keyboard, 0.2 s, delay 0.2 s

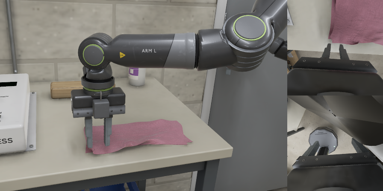R 418 352 1281, 0 100 0, 45 0 90, 110. L -84 347 584, 1 100 0, 95 0 30, 28. Camera 1207, 2 37 93, 100 -6 0

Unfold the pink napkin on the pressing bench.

L> f10
